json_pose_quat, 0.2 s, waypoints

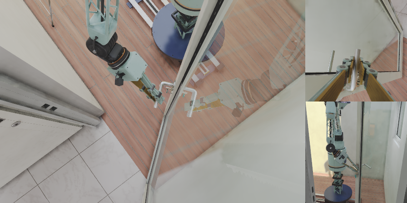R 410 -584 252, 72 17 -67, -55 -43 -71, 14. Camera 548 -711 1298, -13 10 -99, 60 80 0
{"arm": {"position": [0.410, -0.584, 0.252], "rotation": [0.279, -0.793, 0.454, -0.297], "gripper": 0.014}}

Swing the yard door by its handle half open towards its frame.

{"arm": {"position": [0.394, -0.602, 0.251], "rotation": [0.277, -0.798, 0.443, -0.302], "gripper": 0.000}}
